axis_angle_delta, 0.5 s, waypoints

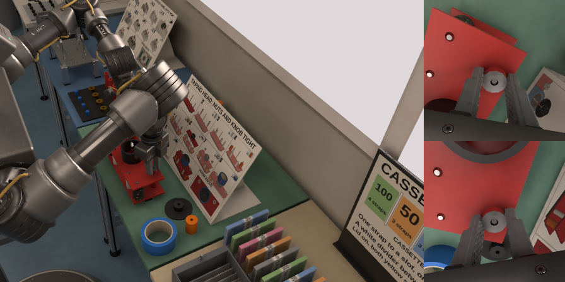R 457 -23 105, 0 0 -100, 88 47 0, 27. L 456 168 104, 0 0 -100, 97 22 0, 27. Camera 105 -903 1064, 40 63 -66, 87 -49 6

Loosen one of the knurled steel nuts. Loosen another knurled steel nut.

right position: 0.0 0.0 0.1; rotation: 0.00 0.00 1.00 60.5; gripper: 4.2
left position: -0.1 -0.1 0.1; rotation: 0.00 0.00 1.00 60.3; gripper: 4.2
